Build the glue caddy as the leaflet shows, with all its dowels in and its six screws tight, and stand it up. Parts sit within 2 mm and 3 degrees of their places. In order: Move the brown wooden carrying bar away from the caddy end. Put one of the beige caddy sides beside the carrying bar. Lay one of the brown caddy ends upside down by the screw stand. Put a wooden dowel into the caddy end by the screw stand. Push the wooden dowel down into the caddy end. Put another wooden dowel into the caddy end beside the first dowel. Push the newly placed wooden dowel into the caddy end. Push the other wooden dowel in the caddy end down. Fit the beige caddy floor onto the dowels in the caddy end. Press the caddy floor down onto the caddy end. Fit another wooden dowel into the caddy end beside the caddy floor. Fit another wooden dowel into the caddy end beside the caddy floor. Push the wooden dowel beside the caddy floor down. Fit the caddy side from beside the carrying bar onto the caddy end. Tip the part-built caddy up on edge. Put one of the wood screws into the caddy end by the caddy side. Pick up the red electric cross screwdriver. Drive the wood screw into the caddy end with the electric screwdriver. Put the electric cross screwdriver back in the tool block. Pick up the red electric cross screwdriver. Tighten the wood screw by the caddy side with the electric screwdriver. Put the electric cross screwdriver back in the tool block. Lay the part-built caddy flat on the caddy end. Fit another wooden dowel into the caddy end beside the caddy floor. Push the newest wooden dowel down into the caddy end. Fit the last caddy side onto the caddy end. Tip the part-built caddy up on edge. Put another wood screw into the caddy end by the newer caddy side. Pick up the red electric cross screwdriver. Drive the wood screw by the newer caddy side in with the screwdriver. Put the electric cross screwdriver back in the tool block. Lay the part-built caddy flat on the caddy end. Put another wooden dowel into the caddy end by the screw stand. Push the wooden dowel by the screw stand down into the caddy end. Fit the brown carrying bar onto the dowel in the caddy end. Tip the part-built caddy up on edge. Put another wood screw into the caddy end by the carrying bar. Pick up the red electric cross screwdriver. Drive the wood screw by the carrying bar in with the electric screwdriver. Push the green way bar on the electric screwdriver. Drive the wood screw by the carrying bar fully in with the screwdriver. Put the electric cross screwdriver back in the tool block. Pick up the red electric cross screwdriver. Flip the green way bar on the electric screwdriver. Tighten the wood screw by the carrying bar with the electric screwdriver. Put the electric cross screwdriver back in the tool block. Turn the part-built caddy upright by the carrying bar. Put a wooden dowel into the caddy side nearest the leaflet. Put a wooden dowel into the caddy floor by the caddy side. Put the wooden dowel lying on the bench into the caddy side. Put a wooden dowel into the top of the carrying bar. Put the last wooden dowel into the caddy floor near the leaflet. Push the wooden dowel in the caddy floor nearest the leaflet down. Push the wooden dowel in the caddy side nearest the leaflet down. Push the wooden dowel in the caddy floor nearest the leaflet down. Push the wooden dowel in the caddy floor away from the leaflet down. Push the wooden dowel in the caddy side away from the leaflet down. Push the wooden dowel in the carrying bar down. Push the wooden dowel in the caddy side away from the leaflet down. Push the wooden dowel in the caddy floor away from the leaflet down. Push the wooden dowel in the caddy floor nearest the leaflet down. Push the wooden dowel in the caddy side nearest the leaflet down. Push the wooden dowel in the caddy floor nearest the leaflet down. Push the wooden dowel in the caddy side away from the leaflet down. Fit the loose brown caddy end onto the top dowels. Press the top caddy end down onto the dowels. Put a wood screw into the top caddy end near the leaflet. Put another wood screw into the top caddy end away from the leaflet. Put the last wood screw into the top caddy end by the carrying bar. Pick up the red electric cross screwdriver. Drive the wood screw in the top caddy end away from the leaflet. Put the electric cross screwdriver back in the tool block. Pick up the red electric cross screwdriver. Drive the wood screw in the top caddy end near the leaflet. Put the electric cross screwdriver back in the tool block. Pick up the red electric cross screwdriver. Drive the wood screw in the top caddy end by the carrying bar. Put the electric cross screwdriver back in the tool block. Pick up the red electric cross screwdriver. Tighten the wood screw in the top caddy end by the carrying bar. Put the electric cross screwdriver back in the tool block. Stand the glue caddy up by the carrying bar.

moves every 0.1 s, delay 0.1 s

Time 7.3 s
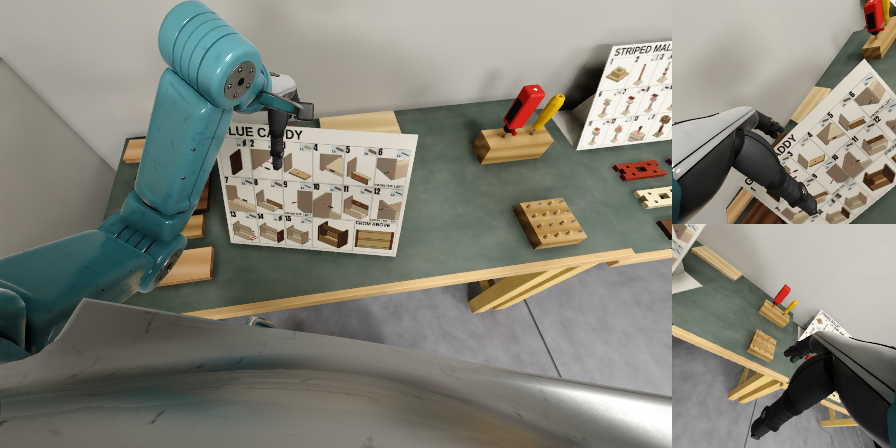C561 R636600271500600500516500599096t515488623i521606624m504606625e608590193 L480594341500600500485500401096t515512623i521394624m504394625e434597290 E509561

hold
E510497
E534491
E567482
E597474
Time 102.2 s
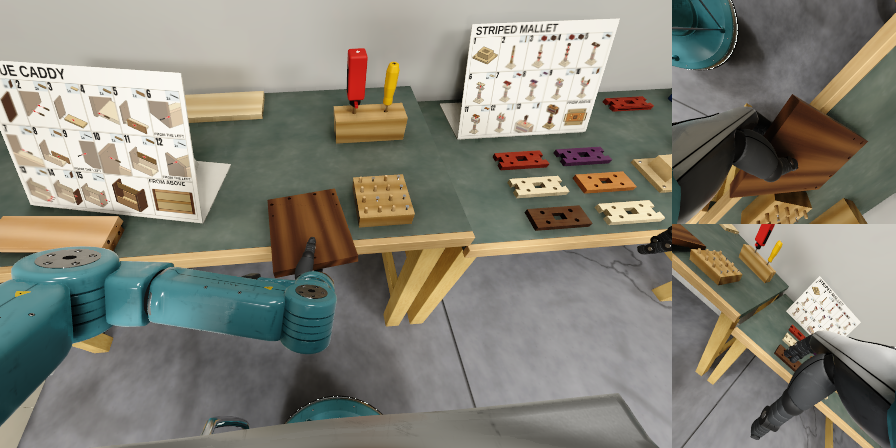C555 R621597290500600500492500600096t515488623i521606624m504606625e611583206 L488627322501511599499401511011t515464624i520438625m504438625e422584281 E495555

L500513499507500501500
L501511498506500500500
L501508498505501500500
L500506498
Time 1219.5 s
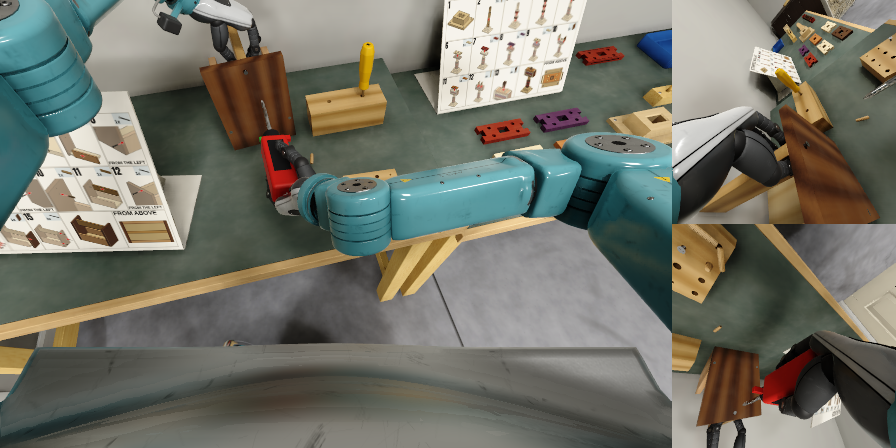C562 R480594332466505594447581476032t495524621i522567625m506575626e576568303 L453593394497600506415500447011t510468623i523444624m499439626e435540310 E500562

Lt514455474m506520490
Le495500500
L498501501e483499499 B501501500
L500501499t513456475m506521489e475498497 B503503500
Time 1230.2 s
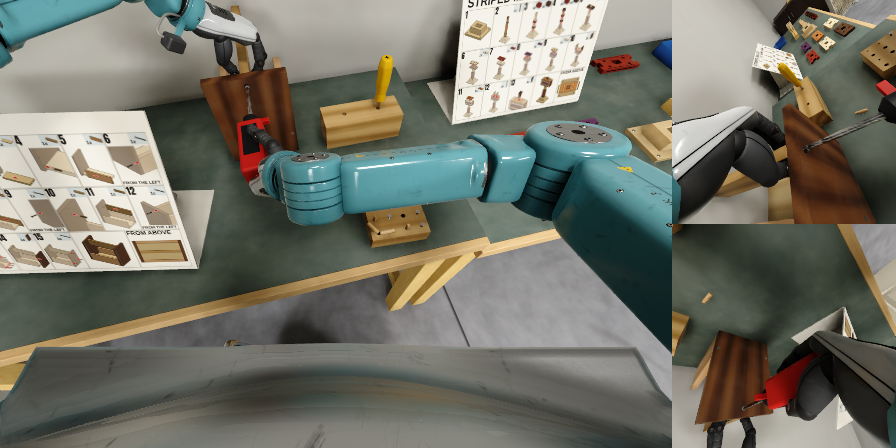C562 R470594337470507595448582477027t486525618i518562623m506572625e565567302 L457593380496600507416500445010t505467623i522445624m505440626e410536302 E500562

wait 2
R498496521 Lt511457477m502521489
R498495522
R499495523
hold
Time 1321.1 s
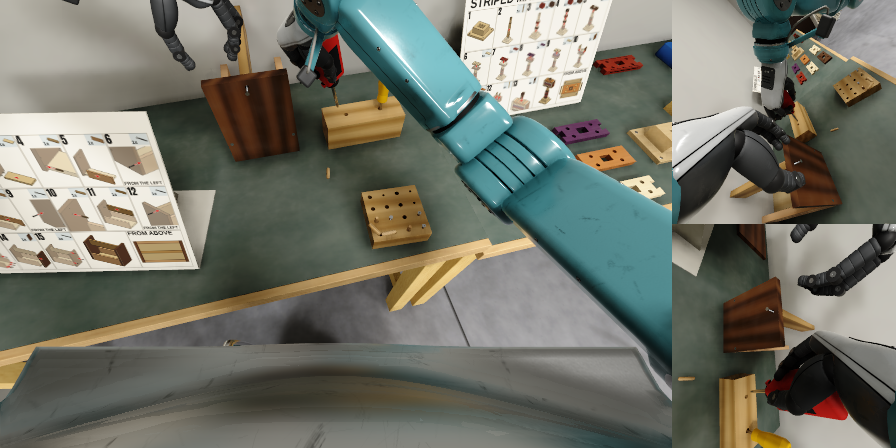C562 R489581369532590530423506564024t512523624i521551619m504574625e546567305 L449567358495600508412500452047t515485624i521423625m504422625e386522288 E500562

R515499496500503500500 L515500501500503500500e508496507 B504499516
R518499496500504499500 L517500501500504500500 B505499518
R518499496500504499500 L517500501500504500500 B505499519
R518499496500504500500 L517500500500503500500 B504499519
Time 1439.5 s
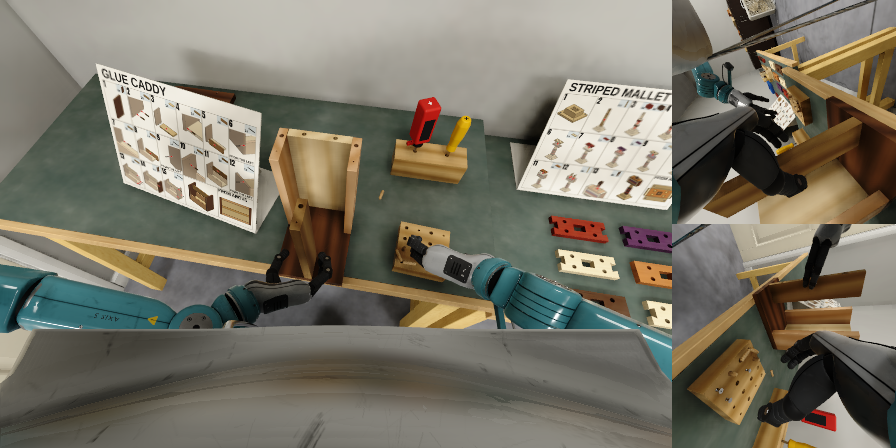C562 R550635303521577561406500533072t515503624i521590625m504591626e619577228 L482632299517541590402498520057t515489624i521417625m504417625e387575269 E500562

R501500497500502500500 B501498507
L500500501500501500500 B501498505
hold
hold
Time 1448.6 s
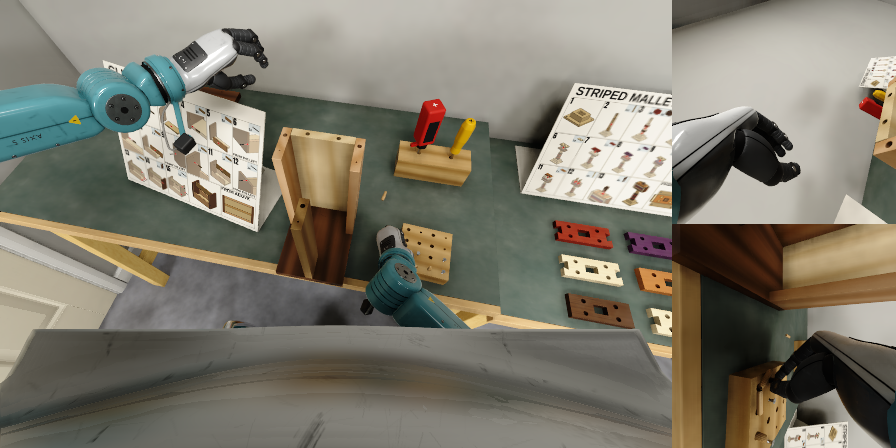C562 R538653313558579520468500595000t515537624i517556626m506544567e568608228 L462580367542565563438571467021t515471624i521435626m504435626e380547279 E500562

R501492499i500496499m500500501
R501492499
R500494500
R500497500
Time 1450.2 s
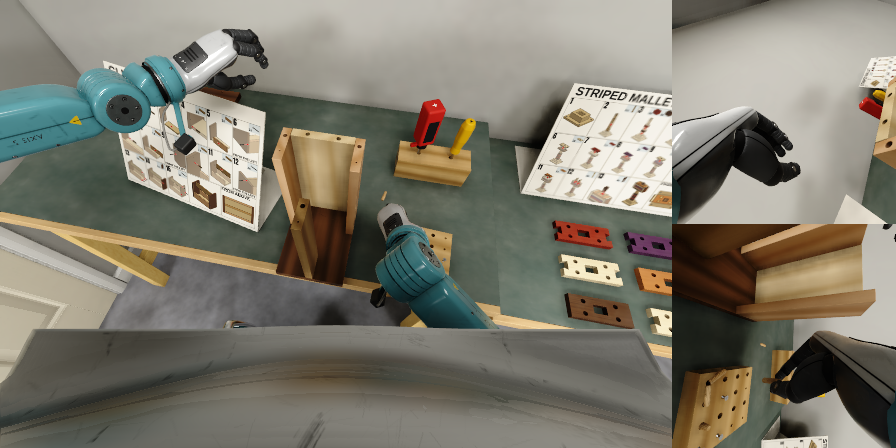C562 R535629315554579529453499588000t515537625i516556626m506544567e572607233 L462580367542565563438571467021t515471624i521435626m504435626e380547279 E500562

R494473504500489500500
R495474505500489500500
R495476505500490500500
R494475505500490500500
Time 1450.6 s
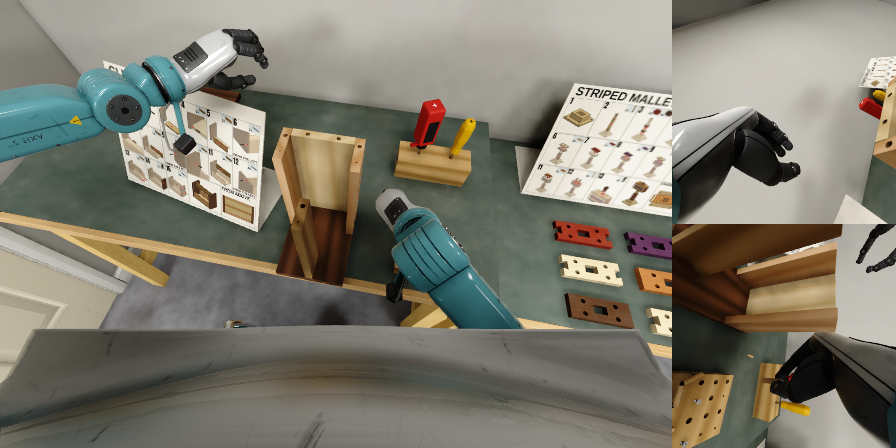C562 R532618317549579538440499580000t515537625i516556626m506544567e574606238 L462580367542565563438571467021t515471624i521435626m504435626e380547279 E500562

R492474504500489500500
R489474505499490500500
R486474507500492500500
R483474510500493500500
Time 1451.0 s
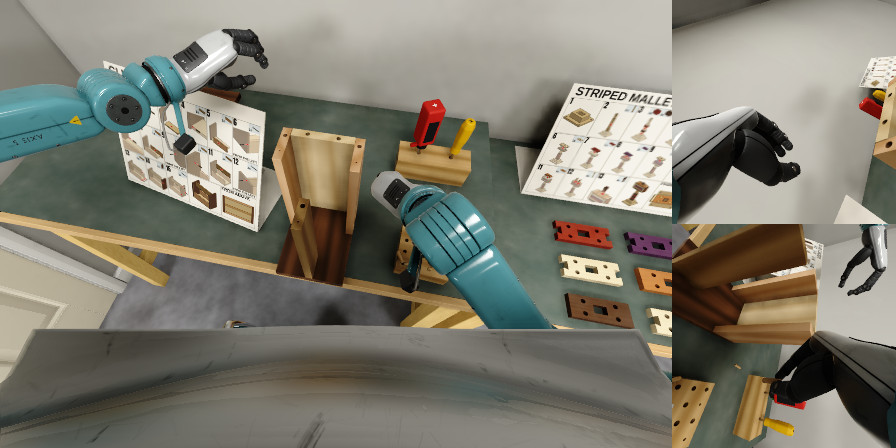C562 R527606320543579544429500570000t515537625i516556626m506544567e572605247 L462580367542565563438571467021t515471624i521435626m504435626e380547279 E500562

R481474512500493500500e490493536
R482475512500493500500e495488540
R484476512500493500500e499485539
R484476511500493500500e498484537
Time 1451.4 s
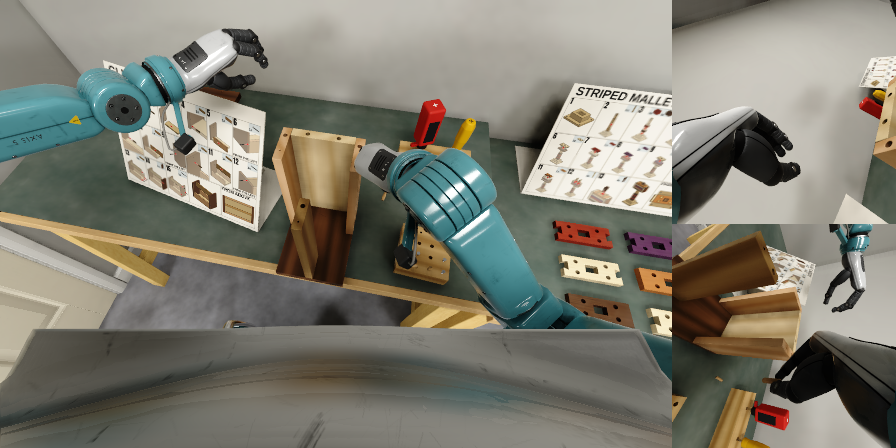C562 R521597324539579548422500563000t515537625i516556626m506544567e570603259 L462580367542565563438571467021t515471624i521435626m504435626e380547279 E500562

R483477511500493500500e497482536
R480481513499493501500e498479535
R477485514499494501500e498477534
R475491515500496500500e498476530
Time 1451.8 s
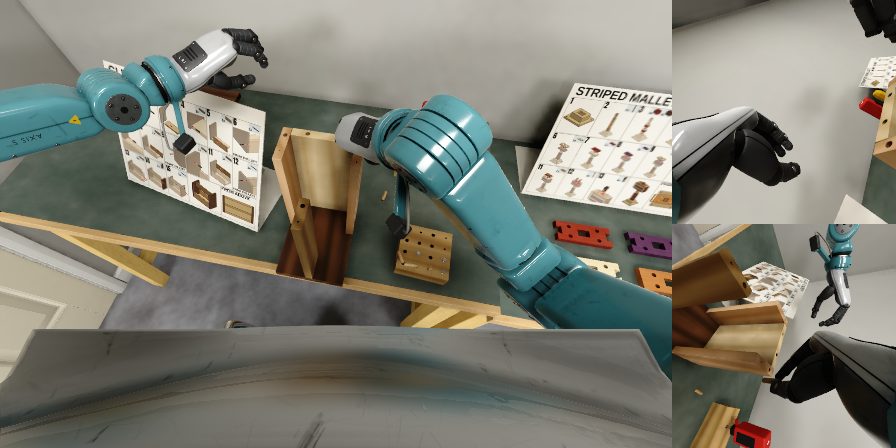C562 R511587331533579552416500554000t515537624i516556626m506544567e568592278 L462580367542565563438571467021t515471624i521435626m504435626e380547279 E500562

R473496516500497500500e497477527
R473499515500497501500e494480522
R473500514500496501500t502505498m500500501
R472500514500496501500t501506498i501495498
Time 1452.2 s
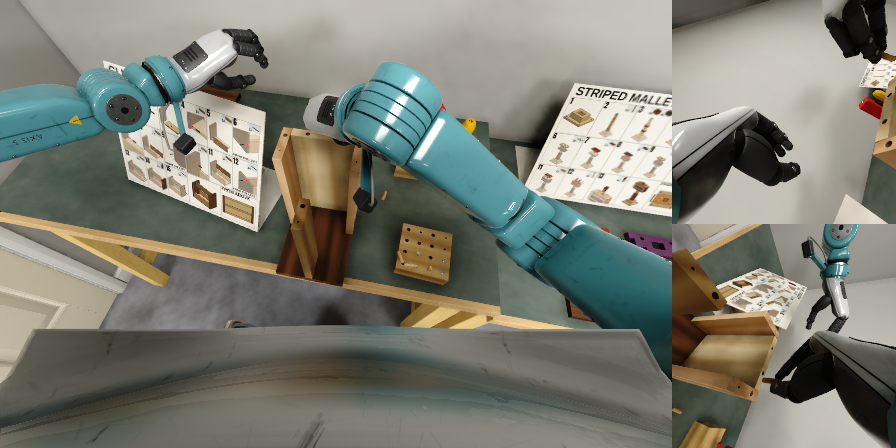C562 R499586337531579553414500550000t515537624i516556626m506544567e565584288 L462580367542565563438571467021t515471624i521435626m504435626e380547279 E500562

R471501515500497500500i501494498m500500499
R470501515500497500500t501507498i501493498
R471500515501496501500m500500498
R472501513501497501500m500500498
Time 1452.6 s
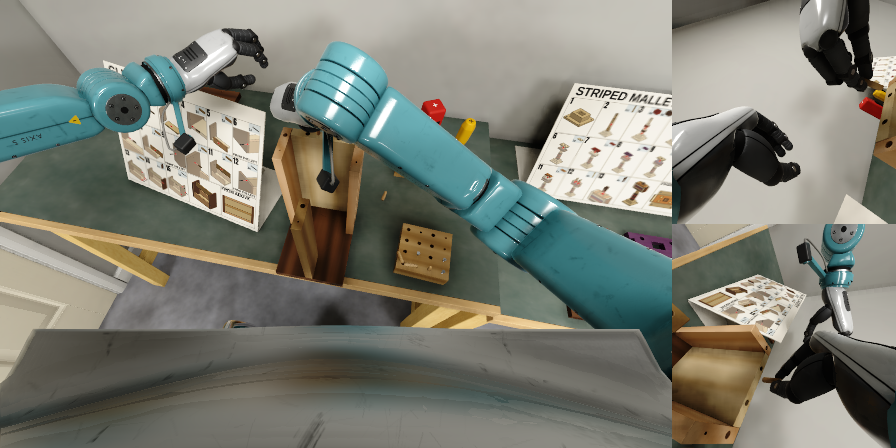C562 R488586343529579554412500547000t516538624i516556626m506544567e557581290 L462580367542565563438571467021t515471624i521435626m504435626e380547279 E500562

R473504511500498500500
R477506509500498500500e487490506
R482506507e495488508
R488505504e498490507
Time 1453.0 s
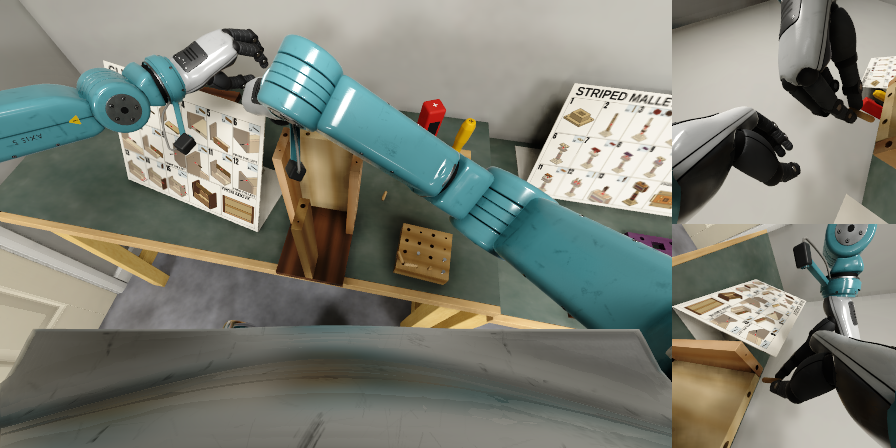C562 R477588348528579555410500544000t516538624i516556626m507544565e549576294 L462580367542565563438571467021t515471624i521435626m504435626e380547279 E500562

R492504501t500506498i501494498e499493504
Rt500504499i501496499m500500501e500497502
hold
R500500500m500500502
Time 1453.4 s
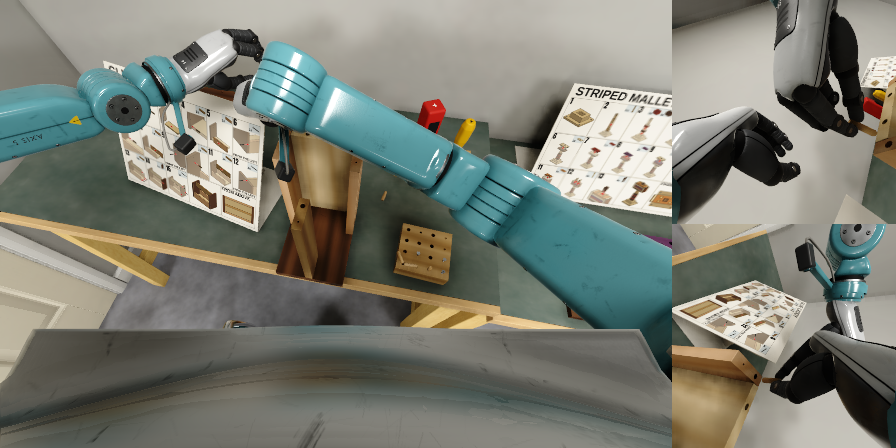C562 R474590348527579555410500544000t515538624i516556626m507544566e548574295 L462580367542565563438571467021t515471624i521435626m504435626e380547279 E500562

hold
hold
hold
R500503500501500503500
R501505500503500506500
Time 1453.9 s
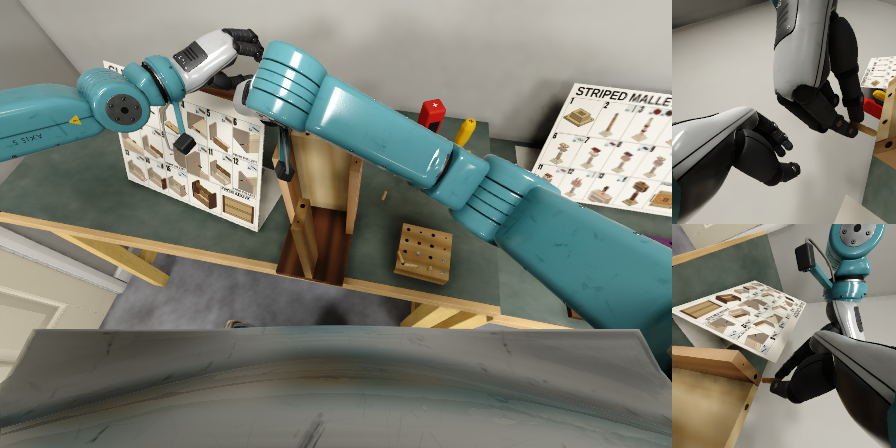C562 R474590348526579556410498544000t515538624i516556626m507544567e549575294 L462580367542565563438572467021t515471624i521435626m504435626e380547279 E500562

R501505499503500506500
R501504498502500505500
R501504499502500504500
R500503499
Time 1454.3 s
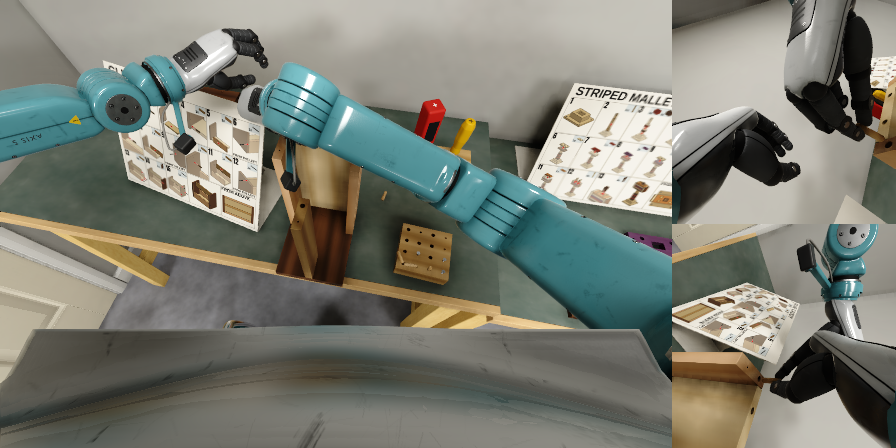C562 R474591348520579558411490544000t515538624i516556626m507544567e551578293 L462580367542565563438571467021t515471624i521435626m504435626e380547279 E500562

R500502499
R500502500
hold
hold
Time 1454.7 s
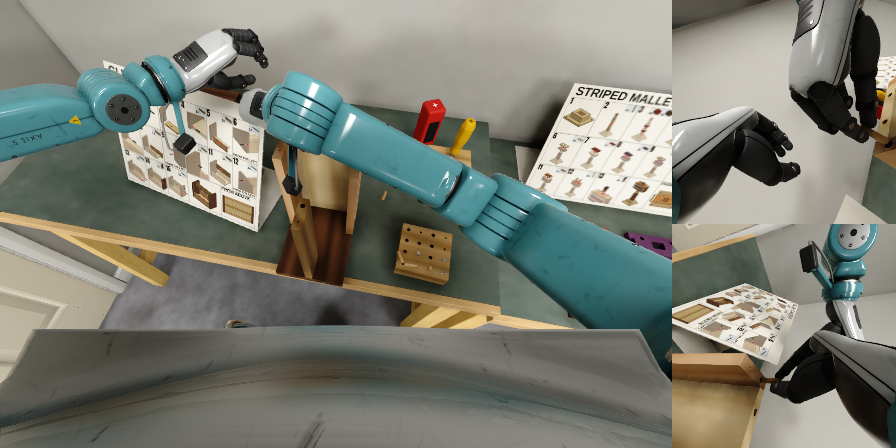C562 R474592348519578559411489544000t515538624i516556626m507544567e552579292 L462580367542565563438571467021t515471624i521435626m504435626e380547279 E500562

hold
R500500501
R499500501
R499501501
R499502500
hold
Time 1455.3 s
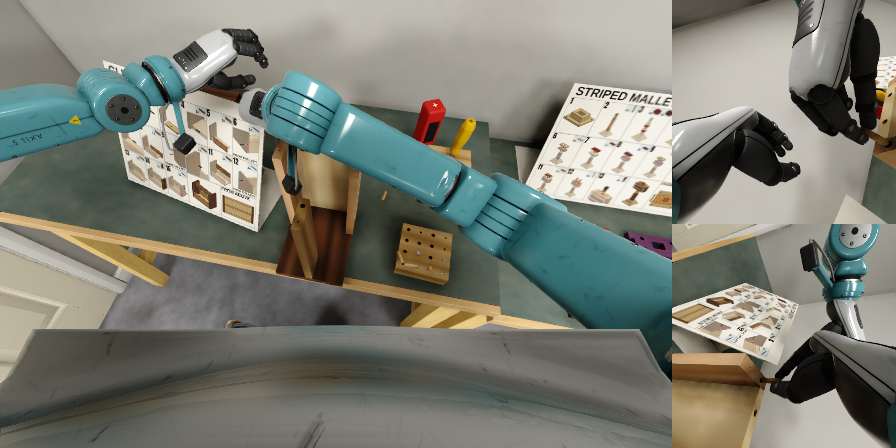C562 R474593348519578559411489544000t515538624i516556626m507544567e552579292 L462580367542565563438571467021t515471624i521435626m504435626e380547279 E500562

hold
hold
R500502500
R500503500
R500503500
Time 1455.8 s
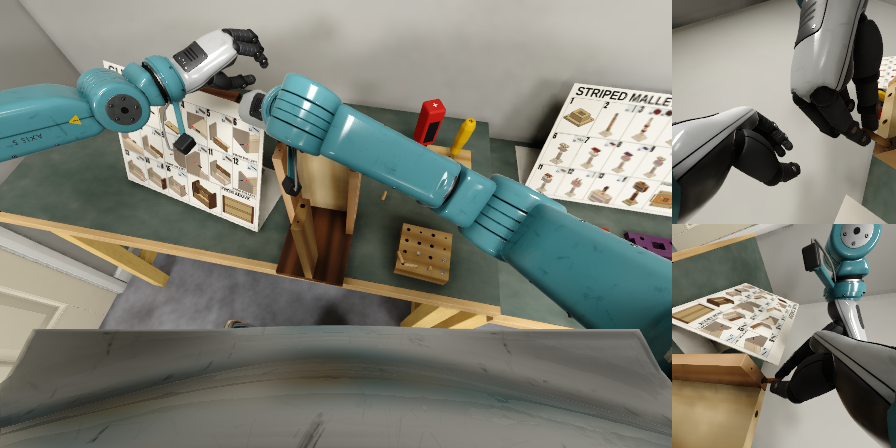C562 R474594348519578559411489544000t515538624i516556626m507544567e552580291 L462580367542565563438571467021t515471624i521435626m504435626e380547279 E500562

R500502500
R500503500
R500503501
Rt502505498m500500501
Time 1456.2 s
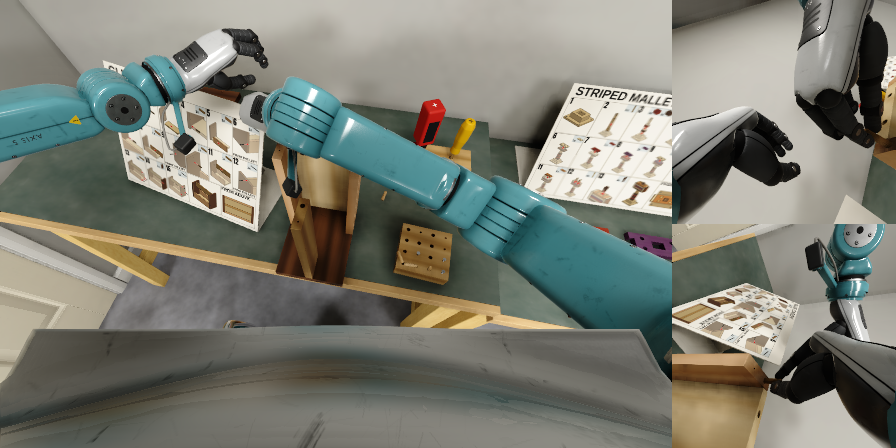C562 R474594348519578559411489544000t515537624i516556626m507544567e552580291 L462580367542565563438571467021t515471624i521435626m504435626e380547279 E500562

Rt502506498i500495498
Ri500494498m500500499
Rt503507498i501494498
Rt502507498m500500498
R500503500m500500498
R500504500t502507498
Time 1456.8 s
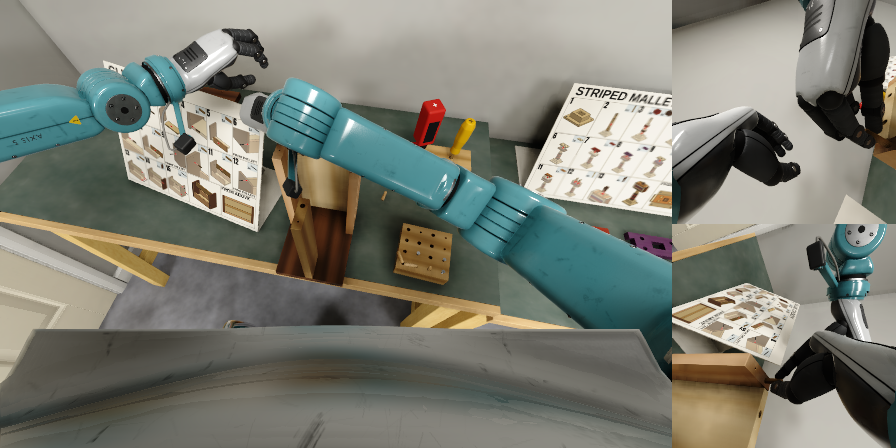C562 R474594348519578559411489544000t515538624i516556626m507544566e552580291 L462580367542565563438571467021t515471624i521435626m504435626e380547280 E500562

R500504500
R501504500
hold
hold
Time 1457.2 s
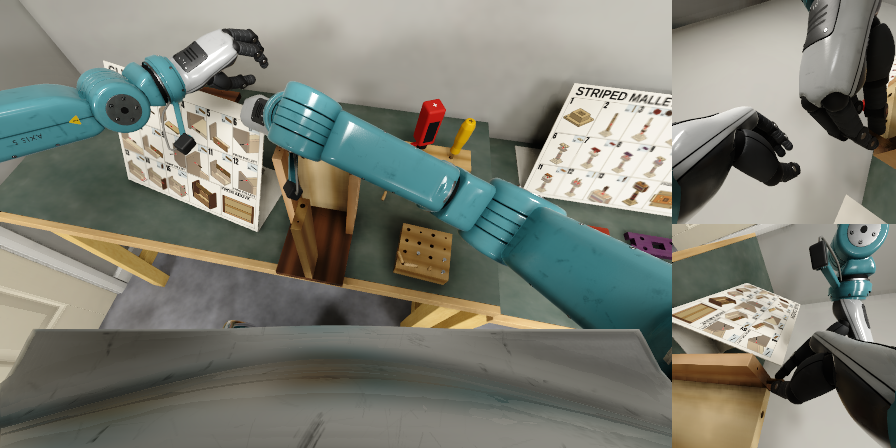C562 R474595348519578559411489544000t515537624i516556626m507544565e552580291 L462580367542565563438571467021t515471624i521435626m504435626e380547279 E500562

hold
R500501501t501503499i500497499
Rt500499500i500499500
R500500501i500501500
Rt500499500i500502500
Rt500498500i500502500
Rt500497500i500503500
Rt500494500i499506500m500500502
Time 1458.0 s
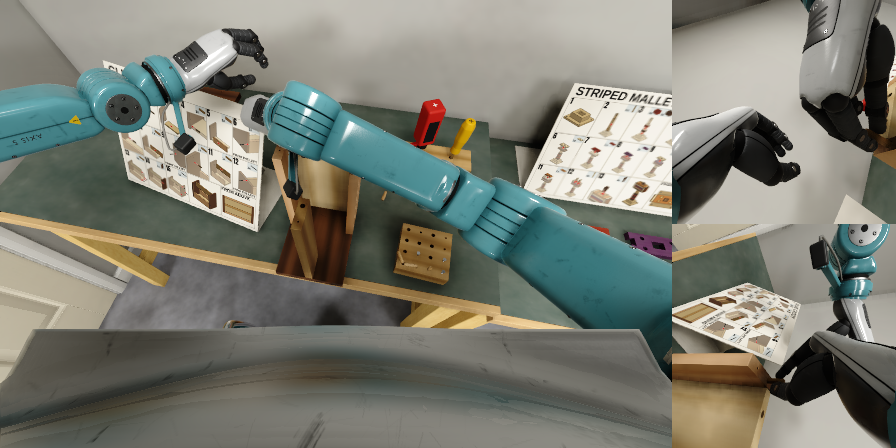C562 R474595348519579559411489544001t514535624i516558626m507544565e552580291 L462580367542565563438571467021t515471624i521435626m504435626e380547279 E500562

Rt500496500i499505499
Rm500497505
Rt501499500m500498505
hold
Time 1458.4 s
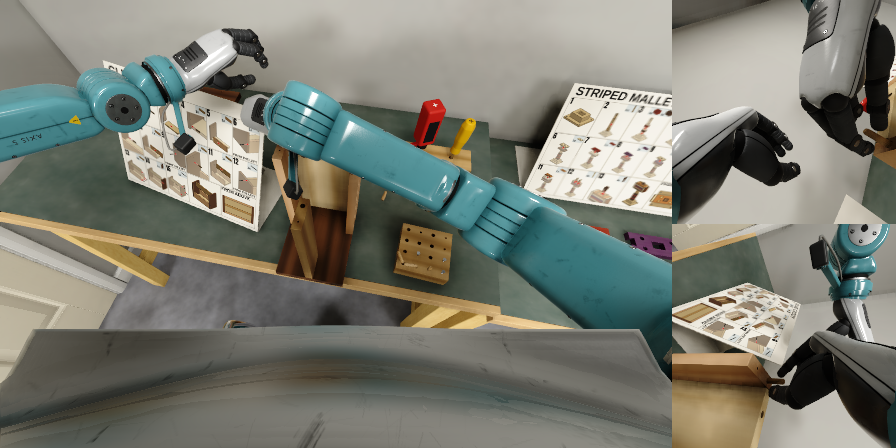C562 R474595348519578559411489544006t514531624i515563625m507542569e552580291 L462580367542565563438571467021t515471624i521435626m504435626e380547279 E500562

Rm500500502
Rm500501502
Ri500499500
hold
Rm499501502
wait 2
R500497500
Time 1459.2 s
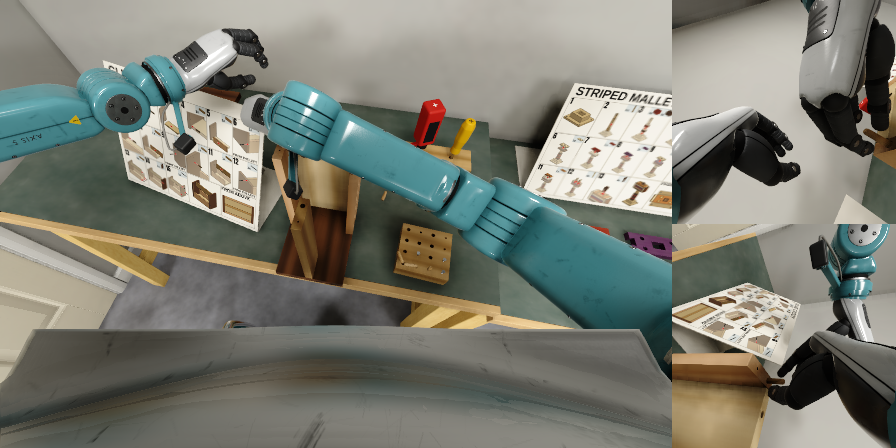C562 R474595348519578559411489544007t515531624i515563625m506543574e552580291 L462580367542565563438571467021t515471624i521435626m504435626e380547279 E500562

R499493499
R498491498
R499489498
R502483497
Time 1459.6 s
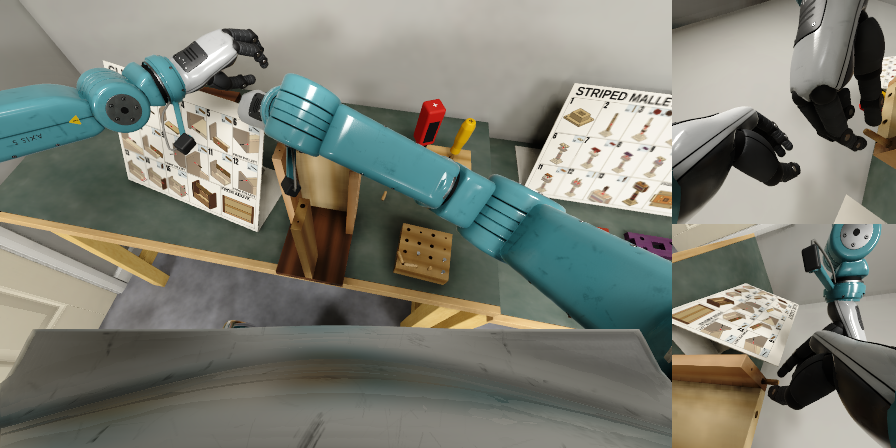C562 R474592348519578559411489544007t515530624i515563625m506543574e552579292 L462580367542565563438571467021t515471624i521435626m504435626e380547279 E500562

R506478495499500500500
R515483493498498500500
R524492492496496500500
R531498491495496500500
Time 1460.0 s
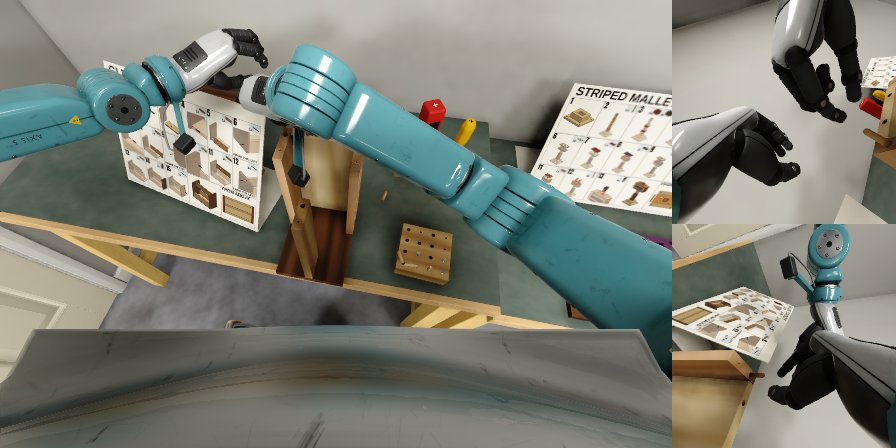C562 R480585345517580557409490541007t515530624i515563625m506543574e557578293 L462580367542565563438572467021t515471624i521435626m504435626e380547279 E500562

R534499491495496500500
R534501492495495499500
R534502492495495499500
R534501492495495499500
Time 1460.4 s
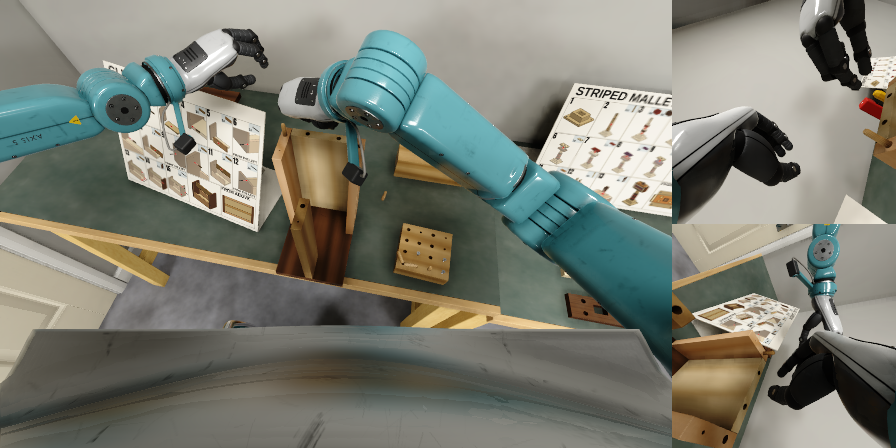C562 R494585341514584553407493535007t515530624i515563625m506543574e571579291 L462580367542565563438572467021t515471624i521435626m504435626e380547279 E500562

R534499491494495499500
R533501488493495499500
R531505485493494500500
R530509485492492500500
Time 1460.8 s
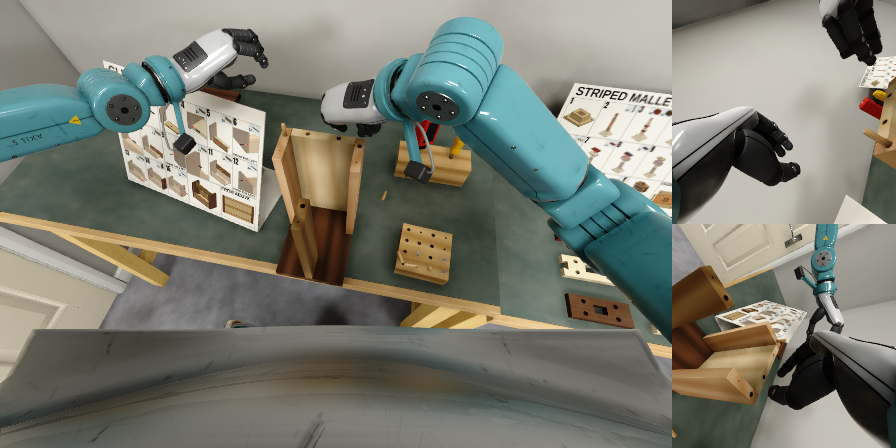C562 R508586335510588546404496528007t515530624i515563625m506543574e585578286 L462580367542565563438572467021t515471624i521435626m504435626e380547279 E500562

R529511486491492499500
R528511486491492499500
R527510486491492499500
R528510486491492499500
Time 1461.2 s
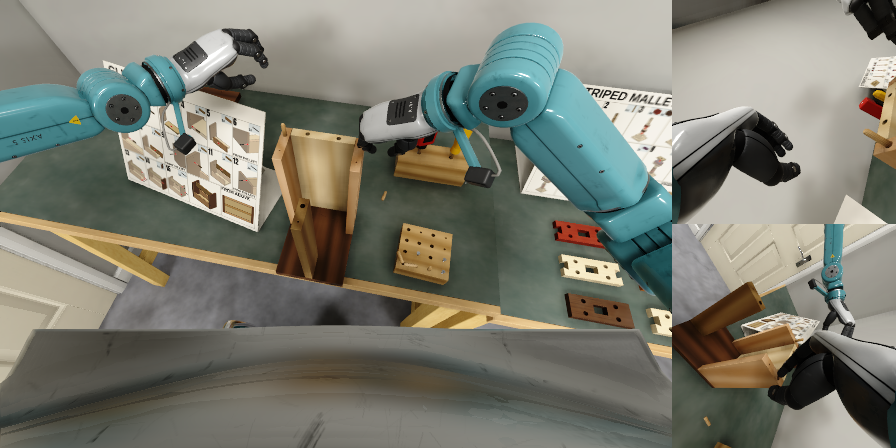C562 R520591328506593535401500516007t515530624i515563625m506543574e597577280 L462580367542565563438572467021t515471624i521435626m504435626e380547279 E500562

R527511486491491499500
R524514486491491499500
R520518486491492499500
R514523488491492499500
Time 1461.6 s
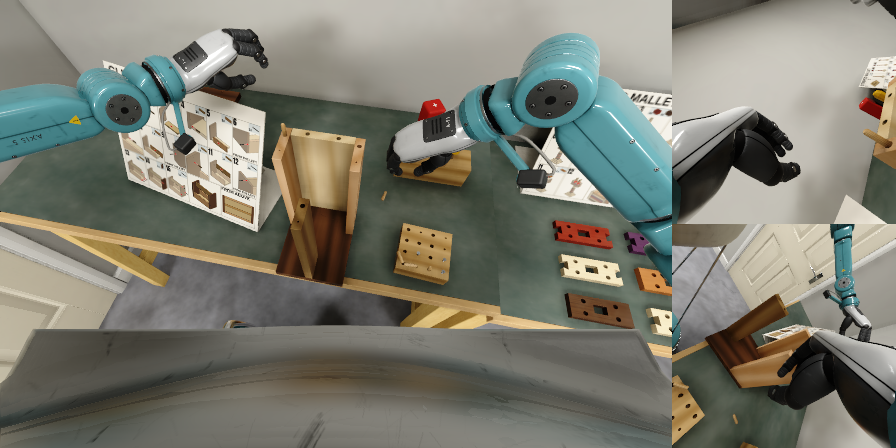C562 R530597322503597524400502503007t515530624i515563625m506543574e605575273 L462580367542565563438572467021t515471624i521435626m504435626e380547279 E500562

R508528490491491499500
R505530491490491499500
R505529491490491499500
R505529490491491499500
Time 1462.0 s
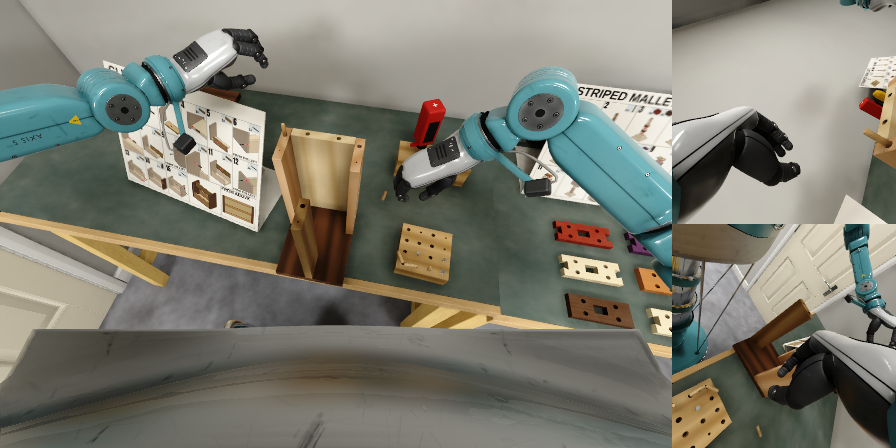C562 R533609317502599510401503489007t515530624i515563625m506543574e606577271 L462580367542565563438571467021t515471624i521435626m504435626e380547279 E500562

R504529490491491499500
R504530491491491499500
R505531492491491499500
R503531494492491499500
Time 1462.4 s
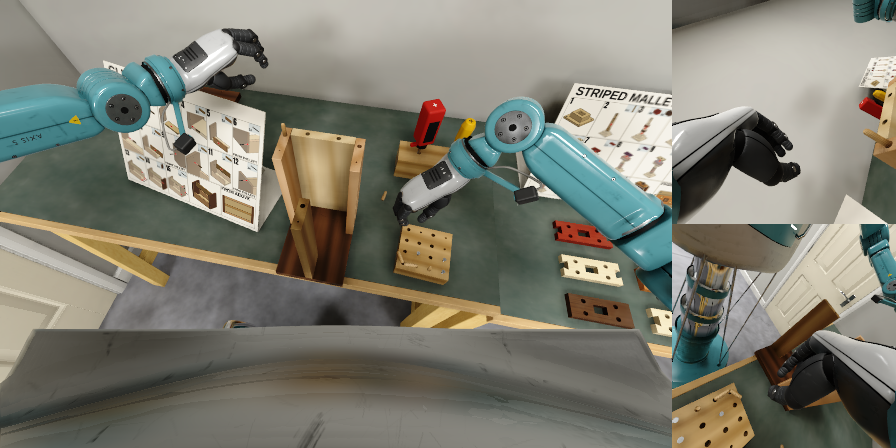C562 R535621313502600498403502477007t515530624i515563625m506543574e604579271 L462580367542565563438571467021t515471624i521435626m504435626e380547279 E500562

R502531496493493499500
R499533498496496500500
R498534499
R498529500
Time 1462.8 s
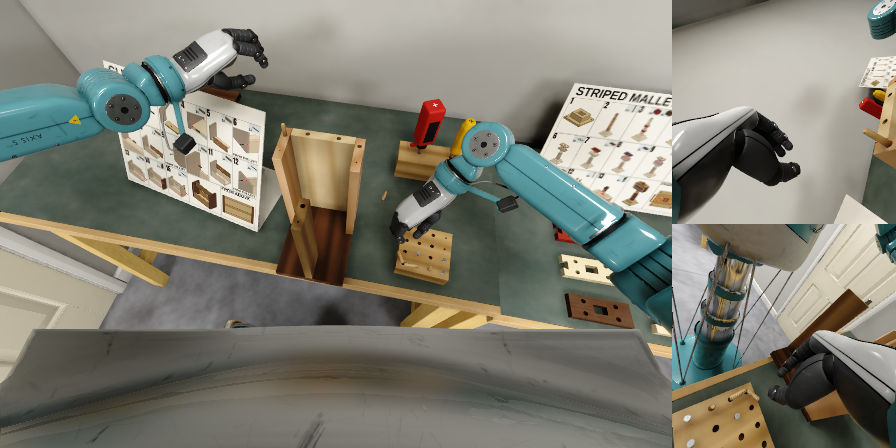C562 R535637311503599490405499468007t515530624i515563625m506543574e598584271 L462580367542565563438571467021t515471624i521435626m504435626e380547279 E500562

R498521501
R498515502
R499510501
R499505500
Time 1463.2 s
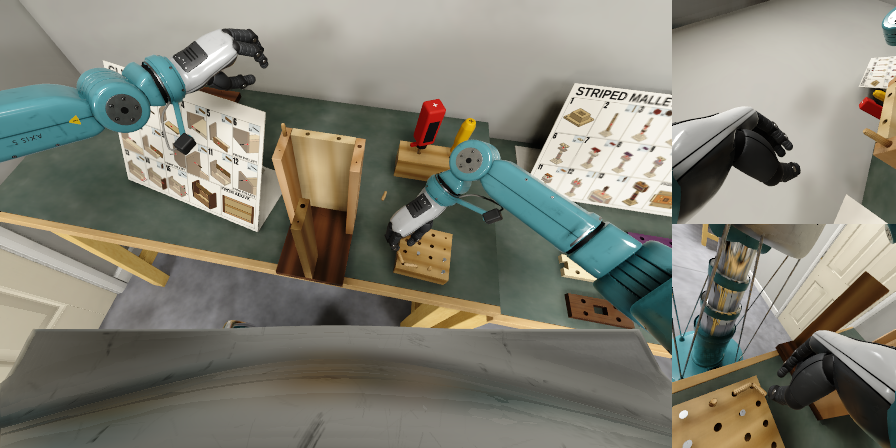C562 R535644312503599490405500468007t515530624i515563625m506543574e595586271 L462580367542565563438571467021t515471624i521435626m504435626e380547279 E500562

hold
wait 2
Rt500499501i500502501
Rt500490502i499513502
Rt500475503i499527502
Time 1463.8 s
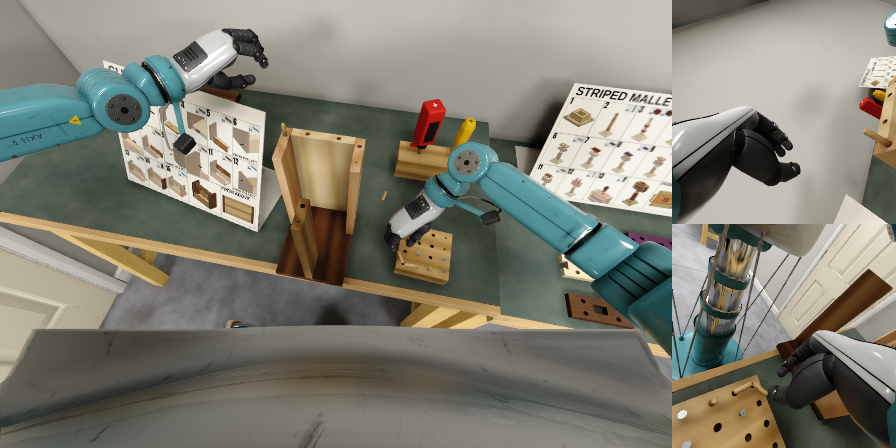C562 R534644312503600490405500468012t515528625i515567626m506543574e595586271 L462580367542565563438571467021t515471624i521435626m504435626e380547279 E500562

Rt500465499i500535498
Rt500468496i501529496
hold
hold
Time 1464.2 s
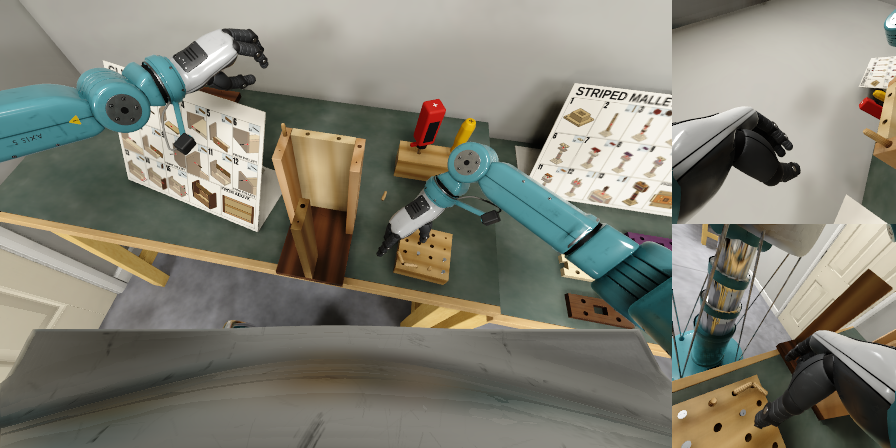C562 R534644312503600490405500468068t515491624i515604624m506544574e595586271 L462580367542565563438571467021t515471624i521435626m504435626e380547279 E500562

hold
hold
R500502500499499500500t500510502i500495502
R500504500499498500500t500513502i499489502
R500506500500498500500t500514500i499489501
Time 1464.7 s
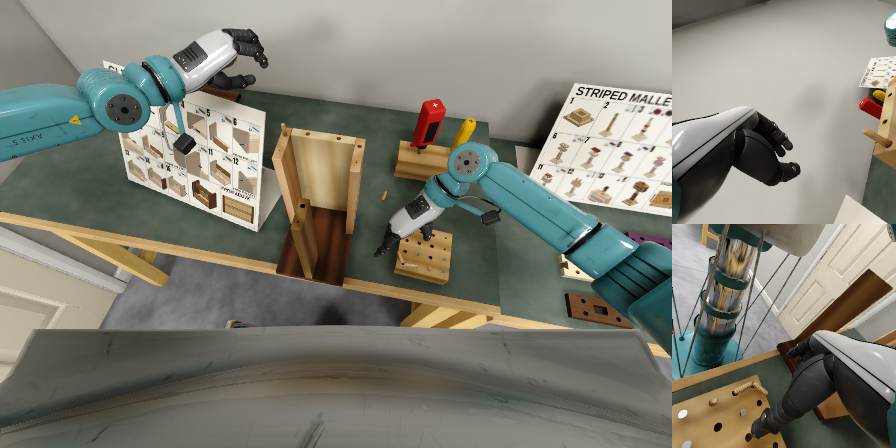C562 R534644312503599490405500468069t515490623i516605624m506544574e595586271 L462580367542565563438571467021t515471624i521435626m504435626e380547279 E500562

R500507500500497500500t500511494i500489497
R500508499t500510489i500490492
R500508499t501511484i501488485
R501508499500499500500t501510487i501489485
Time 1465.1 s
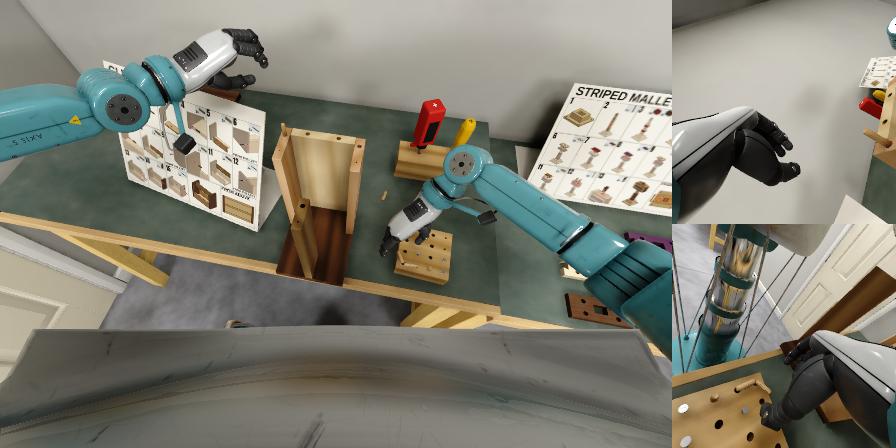C562 R534648311503599490407499464040t515509617i515585620m506544574e593587271 L462580367542565563438571467021t515471624i521435626m504435626e380547279 E500562

R502507499t501512492i501490490
R501508499500499500500t501510497i501490497
R500509499t500502499i500498499m500500499
R500508499501499500500t500502499i501498499m500500497
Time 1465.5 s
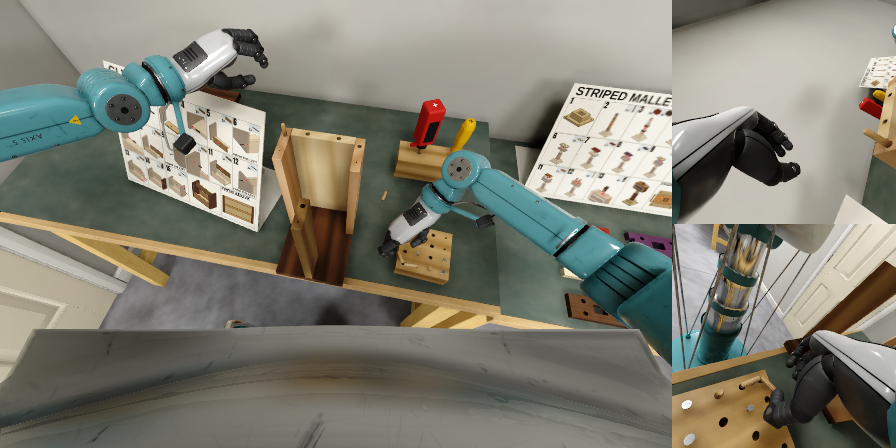C562 R535651311503599490407499463020t517523606i517572608m506544574e592588271 L462580367542565563438571467021t515471624i521435626m504435626e380547279 E500562

R501507500501498500500t499500500i501496500m501500500
R500507500t501506500m500500501
R500507500t501503500i500496500
R500507500t501503500i500495500
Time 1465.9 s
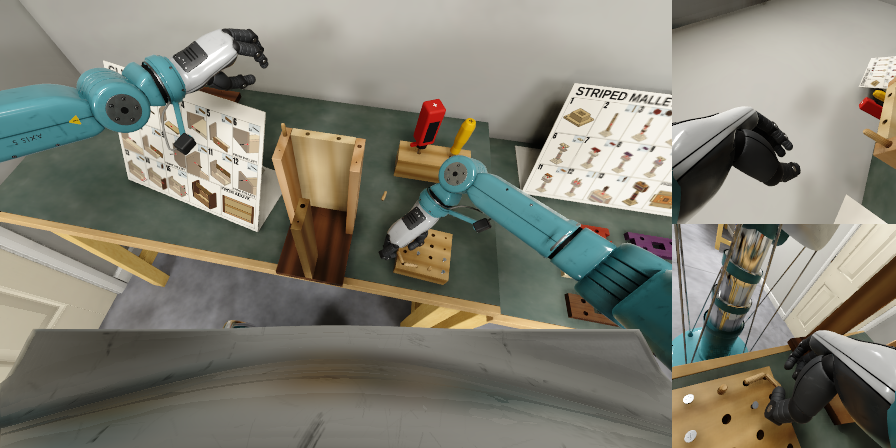C562 R535654311503599490408499461016t517525606i518568608m506544574e591589271 L462580367542565563438571467021t515471624i521435626m504435626e380547279 E500562

R500505500t500502500
R500503500t500502500
R500502500t500503500i500499500
Rt500500499i500498499
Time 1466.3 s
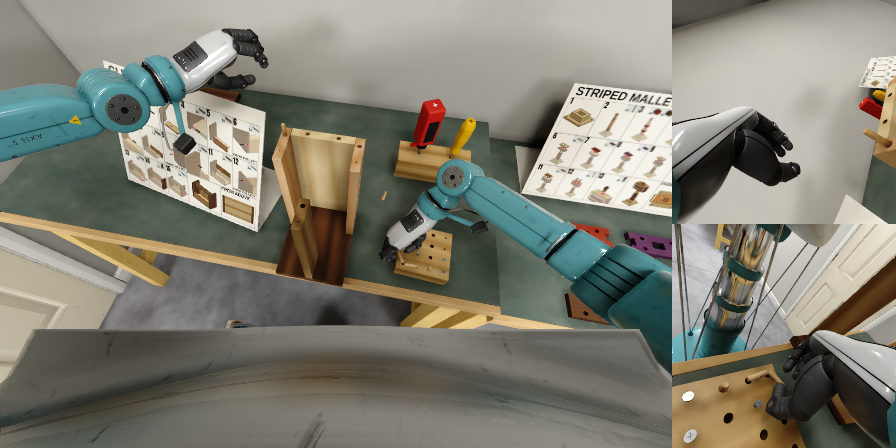C562 R535656311503599490408499461011t517528606i518564608m506543574e590589271 L462580367542565563438571467021t515471624i521435626m504435626e380547279 E500562

Rt500501500i500499500
Ri500499500
Rt500503499i500497499m500500497
Rt500501500i500501500m500500501
Ri500501500m500500501
hold
R500502500499500500500
